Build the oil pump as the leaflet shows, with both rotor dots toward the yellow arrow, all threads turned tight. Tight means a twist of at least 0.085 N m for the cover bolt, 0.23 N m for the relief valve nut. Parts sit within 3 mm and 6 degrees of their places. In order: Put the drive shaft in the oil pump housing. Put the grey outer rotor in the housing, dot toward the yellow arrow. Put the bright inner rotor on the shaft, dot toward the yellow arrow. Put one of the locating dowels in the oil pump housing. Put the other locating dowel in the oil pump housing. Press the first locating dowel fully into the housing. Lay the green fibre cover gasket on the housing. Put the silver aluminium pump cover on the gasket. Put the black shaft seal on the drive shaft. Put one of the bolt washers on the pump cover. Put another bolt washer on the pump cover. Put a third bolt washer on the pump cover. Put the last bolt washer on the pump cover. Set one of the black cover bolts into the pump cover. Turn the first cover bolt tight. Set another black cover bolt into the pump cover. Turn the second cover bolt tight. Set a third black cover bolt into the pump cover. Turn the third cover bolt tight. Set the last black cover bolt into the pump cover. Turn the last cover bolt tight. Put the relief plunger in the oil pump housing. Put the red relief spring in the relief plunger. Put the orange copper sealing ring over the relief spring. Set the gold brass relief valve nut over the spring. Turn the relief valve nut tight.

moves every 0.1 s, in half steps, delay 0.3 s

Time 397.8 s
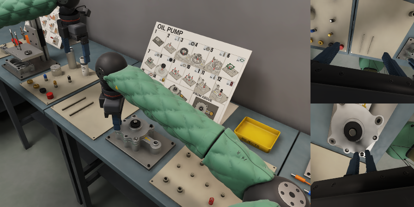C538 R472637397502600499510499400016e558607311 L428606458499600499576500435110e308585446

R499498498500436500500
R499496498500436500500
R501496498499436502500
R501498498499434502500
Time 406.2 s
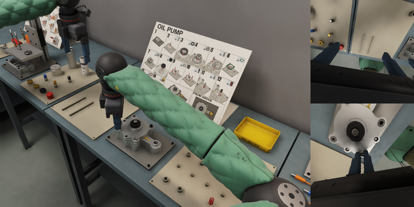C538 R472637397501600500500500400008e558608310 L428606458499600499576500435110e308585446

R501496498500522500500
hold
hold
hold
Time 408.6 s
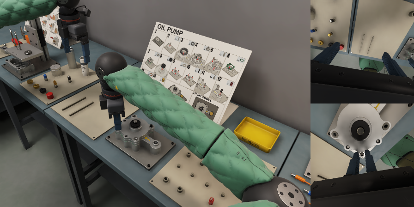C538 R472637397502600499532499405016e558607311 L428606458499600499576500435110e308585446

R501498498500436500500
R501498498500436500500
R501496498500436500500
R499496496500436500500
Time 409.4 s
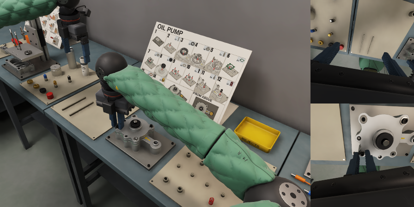C538 R473637398501600501595499470016e558607310 L428606458499600499576500435110e308585446

R499498498499434502500
R499498498500434500500
R499498498500434500500
R501496498500436500500
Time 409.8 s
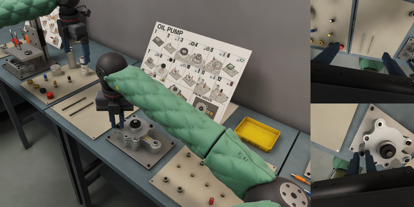C538 R473637398500600501599500515016e559607310 L428606458499600499576500435110e308585446

R501496498500436500500
R499496498500436500500
R499498498500434500500
R501498496500436500500
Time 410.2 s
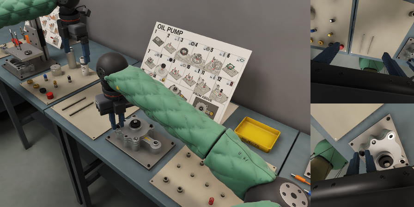C538 R472637399500600501581500558016e559606310 L428606458499600499576500435110e308585446

R501498496500434500500
R501496498500436500500
R499496498500448500500
hold
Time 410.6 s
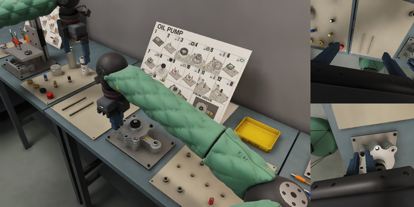C538 R472637399500600500546500589016e559606310 L428606458499600499576500435110e308585446

hold
R501498498
hold
hold
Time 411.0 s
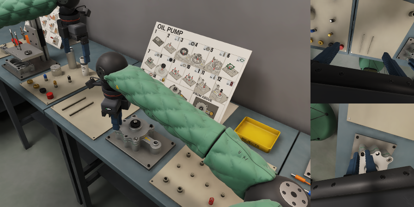C538 R471637399500600500519500598016e558606310 L428606458499600499576500435110e308585446

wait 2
R501498498500498500497
hold
R501496496502500501497
R501496496
R501496498500500500497
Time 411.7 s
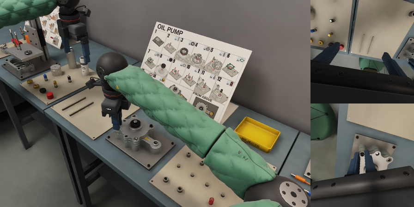C538 R471637399500600500519500598013e558606310 L428606458499600499576500435110e308585446

hold
hold
hold
hold
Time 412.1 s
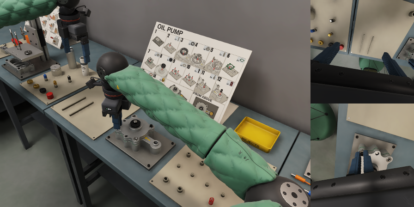C538 R471637399500600500519500598008e559606310 L428606458499600499576500435110e308585446

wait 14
R501498496499518502500
R501498496502550501500
R501498496502574501500
R501498498500572500500
R499496498500552500500
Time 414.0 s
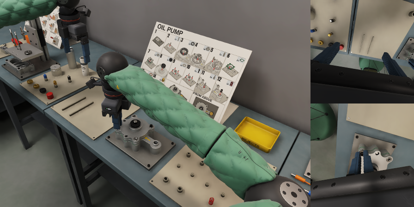C538 R472637399499600500527500596008e559606310 L428606458499600499576500435110e308585446

R499496498500534500500
R501496498500528500500
R501496498500528500500
R501496498500528500500
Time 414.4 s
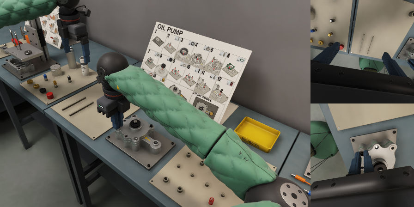C538 R472637399500600501566500576009e559607310 L428606458499600499576500435110e308585446

R501496498500528500500
R501496498500528500500
R501496498502528501500
R501496498502540501500
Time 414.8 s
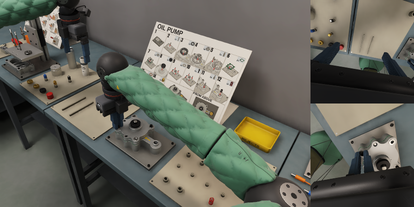C538 R472637399500600500579500561009e558607310 L428606458499600499576500435110e308585446

R501496498501560498500
R501498498501576498500
R499498498500584500500
R499498498502584501500
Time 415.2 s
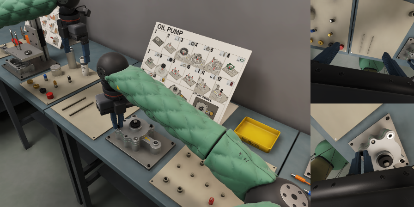C538 R472637398500600501592500539008e559607310 L428606458499600499576500435110e308585446

R499498496500584500500
R499496496500572500500
R499496496500550500500
R501496498500534500500
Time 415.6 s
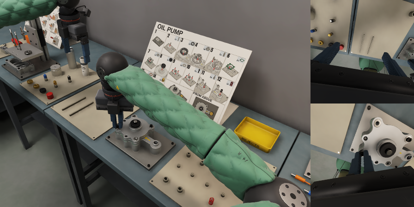C538 R473637398501600501598500481009e558607310 L428607458499600499576500435110e308585446

R501496496500528500500
R499496496500526500500
R499496496500528500500
R501496498500528500500
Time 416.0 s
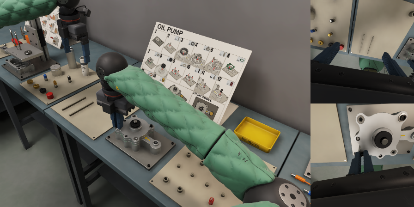C538 R473637398501600501586500448008e558608310 L428606458499600499576500435110e308585446

R501496498500526500500
R501496498500526500500
R501496498500540500500
R501496498500562500500
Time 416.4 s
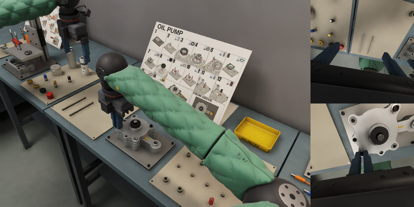C538 R473637398501600501574500432008e558608310 L428606458499600499576500435110e308585446

R499496498501576498500
R499496498501570498500
R499496498500550500500
R499498498499534502500
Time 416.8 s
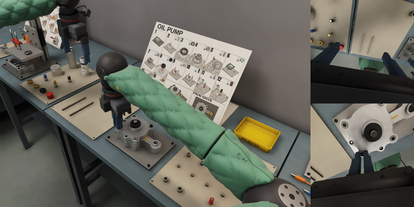C538 R473637397501600500546500411009e558608311 L428606458499600499576500435110e308585446

R501498498500528500500
R501498498500526500500
R501498498500528500500
R501498498502528501500
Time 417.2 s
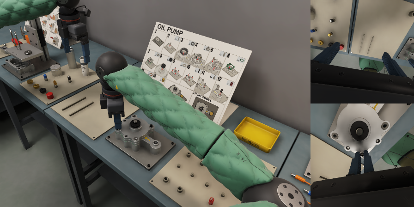C538 R472637397502600499513499401009e558608311 L428606458499600499576500435110e308585446

R501498498502526501500
R501498498500526500500
R499498498500520500500
R499498498500510500500
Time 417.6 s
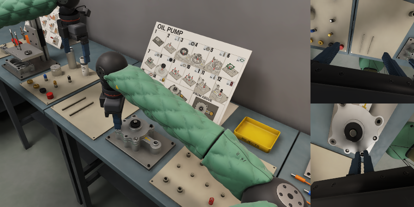C538 R472637397502600499493500400008e558609311 L428606458499600499576500435110e308585446

hold
hold
R499498498502500501508e494518505
hold
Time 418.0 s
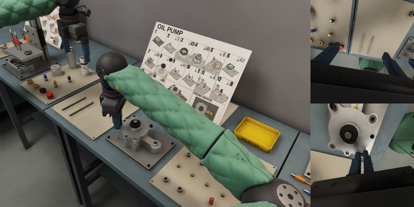C538 R472637397502600499481499402008e558609311 L428606458499600499576500435110e308585446

hold
R501496498500500500500
hold
hold
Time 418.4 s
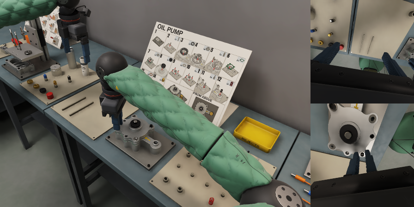C538 R472637397501600499481500402016e558610311 L428606458499600499576500435110e308585446

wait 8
R499498498500492500500e499494502
R499498498500484500500e502480501
R501496498500476500500e505466497
R501498498500468500500e505452497
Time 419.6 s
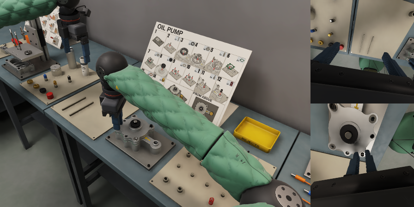C538 R472637397502600499481499402016e558609311 L428606458499600499576500435110e308585446

R501496498500464500500e505450497
R499498496502464501500e503470497
R501498498501464502500
R501496498499464502500
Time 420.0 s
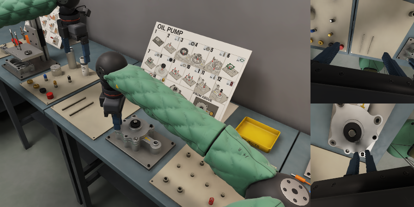C538 R472637397502600499501499400016e559599310 L428606458499600499576500435110e308585446

R499502496500464500500
R499498498500464500500
R499498498500464500500
R499498498500464500500
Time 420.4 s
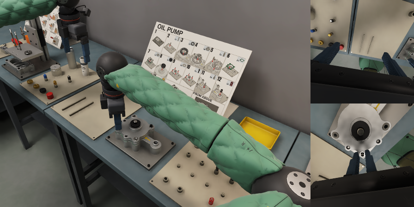C538 R473637397501600499526499403016e559598309 L428607458499600499576500435110e308584446

R499498498502464501500
R501498498502464501500
R501498496500464500500
R499498496499466502500
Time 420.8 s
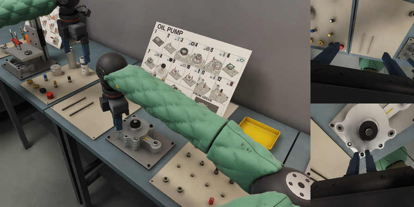C538 R473638397501600500551499414016e559599309 L428606458499600499576500435110e308584446

R499498498499472502500
R501498498500480500500
R501496498500488500500
hold
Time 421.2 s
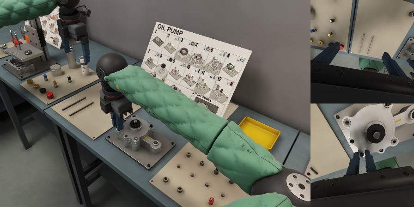C538 R473638397500600500570500429016e560600309 L428606458499600499576500435110e308584446

hold
R501496498500500500497
hold
hold
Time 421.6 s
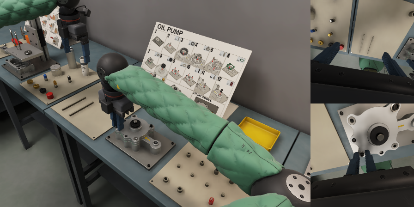C538 R473638397500600500575500434016e560599309 L428606458499600499576500435110e308584446

R499498498502500499497
hold
R501498496500500500497
hold
hold
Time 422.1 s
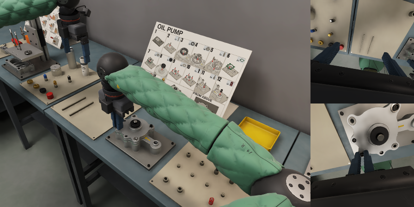C538 R473638398501600501575500434010e559599309 L428606458499600499576500435110e308584446

hold
hold
R499498498
hold
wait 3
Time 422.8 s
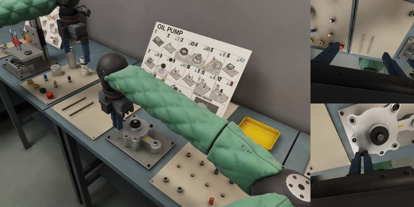C538 R473638398500600500575500434008e559599309 L428606458499600499576500435110e308584446

hold
hold
R501496498
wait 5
R501496498500508500500
R501496498500520500500
R501496498500530500500
R499496498502532501500
R499496498502532501500
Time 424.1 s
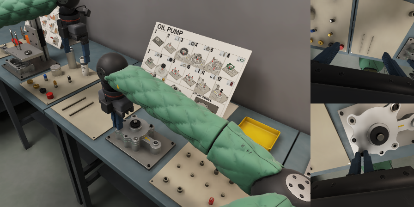C538 R473638398500600500573499431008e559599309 L428606458499600499576500435110e308584446

R499496496500532500500
R499496496500528500500
R501496498500520500500
R501496498500514500500
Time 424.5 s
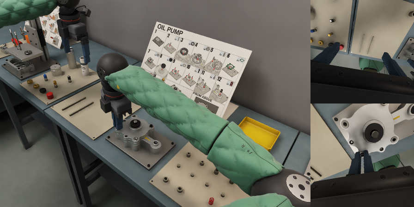C538 R473638397500600500556500417009e559599309 L428606458499600499576500435110e308584446

R501496498500512500500
R501496498500510500500
R501496498500510500500
R501496498500512500500
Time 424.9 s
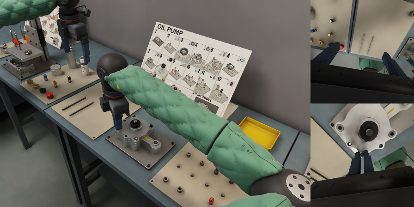C538 R473638397500600500544500410009e559599309 L428606458499600499576500435110e308584446

R501496496500512500500
R499496496502512501500
R499496496502516501500
R499496498500524500500
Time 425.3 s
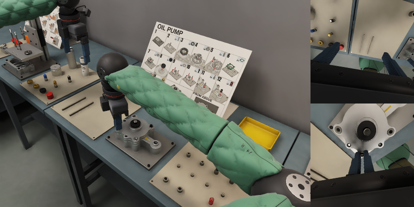C538 R473638397500600500537499407009e559599309 L428606458499600499576500435110e308584446

R501496498500530500500
R501496498500532500500
R501496498500532500500
R499496498500532500500
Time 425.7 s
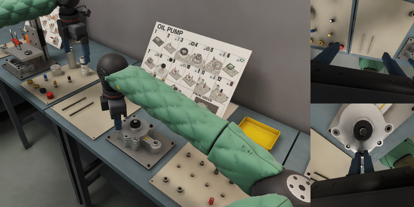C538 R472638397500600500524500403009e560600309 L428606458499600499576500435110e308584446

R499498498500532500500
R499498498500532500500
R501498498500532500500
R501498498500526500500
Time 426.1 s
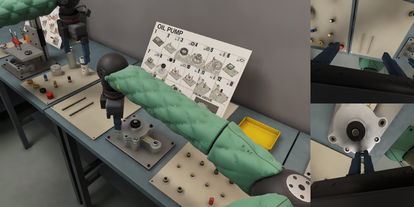C538 R472638397500600500501500400009e560599309 L428606458499600499576500435110e308584446

R501498496500514500500
hold
hold
R501498498500500500507
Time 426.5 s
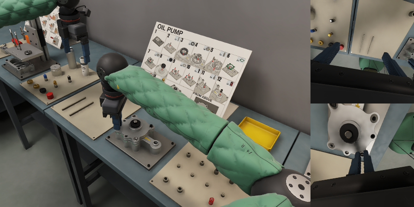C538 R472638397500600500481500402008e559599309 L428606458499600499576500435110e308584446

hold
hold
hold
hold
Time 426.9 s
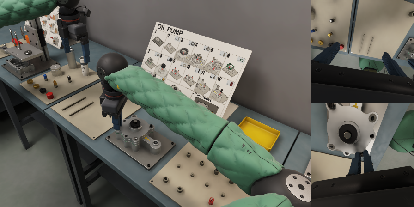C538 R472638397500600499480499402015e559600309 L428606458499600499576500435110e308584446

hold
R499496496
hold
hold
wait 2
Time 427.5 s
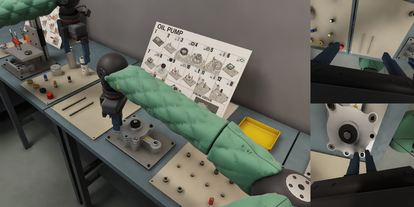C538 R472638397500600499480499402015e560599309 L428606458499600499576500435110e308584446

R501496498500486500500
R501496498500462500500
R501498498500442500500
R499498498500434500500
R499498498502434501500
R499496498502436501500
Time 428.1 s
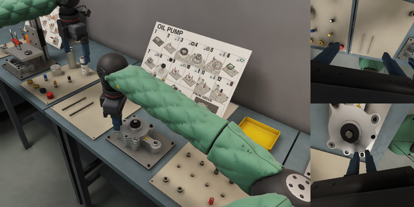C538 R472638397500600499497499400015e559600309 L428606458499600499576500435110e308584446

R501496498500436500500
R501496498500436500500
R501498498500436500500
R501498498500436500500
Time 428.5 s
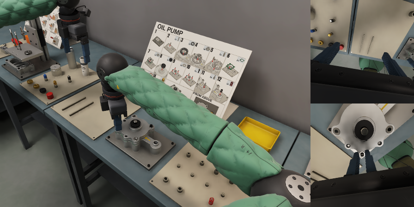C538 R472638397500600500543500410015e559600309 L428606458499600499576500435110e308584446

R501498498500436500500
R501496496500436500500
R501496496502436501500
R499496498502434501500
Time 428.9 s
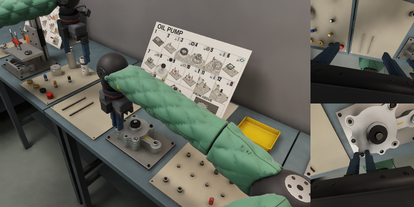C538 R473638398500600500579499439015e559600309 L428606458499600499576500435110e308584446

R499498498500436500500
R499498498500436500500
R501498498500436500500
R501496496500434500500
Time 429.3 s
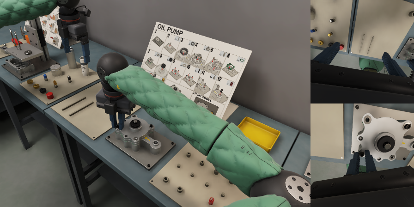C538 R473638398500600500598500481015e559601309 L428606458499600499576500435110e308584446

R501496496500434500500
R501498498500436500500
R501498498500436500500
R499498498502436501500
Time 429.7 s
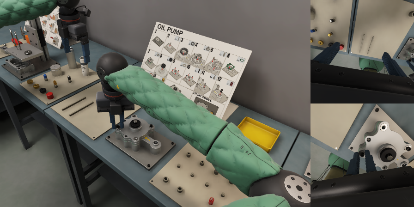C538 R472638398500600500596500527015e559601309 L428606458499600499576500435110e308584446

R499496498502436501500
R499498498500436500500
R501498498500434500500
R501498498500434500500
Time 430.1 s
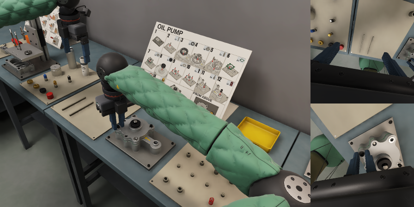C538 R472638399500600501574500567015e559601309 L428606458499600499576500435110e308584446

R501496496500436500500
R499496496500450500500
R501498498500474500500
R501498498
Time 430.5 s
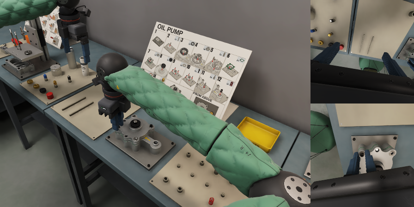C538 R472638399500600500536500593015e559601309 L428606458499600499576500435110e308584446

hold
hold
hold
hold
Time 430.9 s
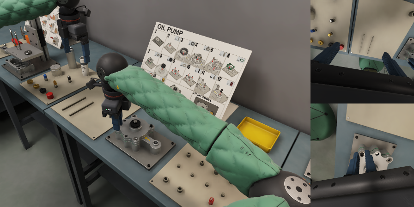C538 R472638399500600500520500598015e559601309 L428606458499600499576500435110e308584446

hold
R499498498500500500497
R499498498500500500497
hold
R501496498502500501497
hold
R501496498500500500497
hold
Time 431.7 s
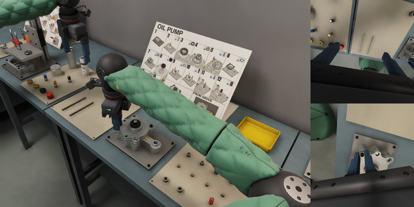C538 R471638399500600500520500598009e559602309 L428606458499600499576500435110e308584446

hold
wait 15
R499496498500518500500
R499496498500550500500
R501496498502574501500
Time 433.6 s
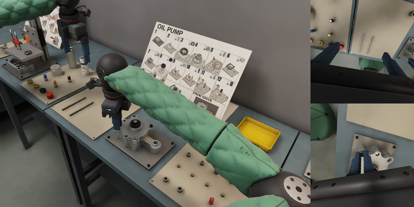C538 R471638399500600500520500598008e559602310 L428606458499600499576500435110e308584446

R501496496502570501500
R501496496500550500500
R499496496500534500500
R499496498501530498500
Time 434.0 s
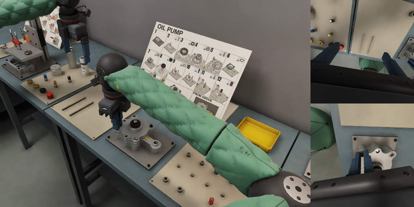C538 R472638399500600501554500584009e559602309 L428607458499600499576500435110e308584446

R499496498500528500500
R499496498500528500500
R501496498500528500500
R501496498500528500500
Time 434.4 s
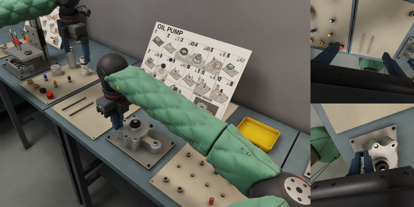C538 R472638399500600501573499568009e559602310 L428606458499600499576500435110e308584446

R501496498500528500500
R501496498500540500500
R501496498500560500500
R501496498500576500500
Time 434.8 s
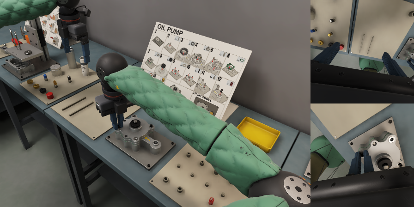C538 R472638399500600500585500552009e559602310 L428606458499600499576500435110e308584446

R501498496500572500500
R501498496500550500500
R501498498502536501500
R501498498500530500500
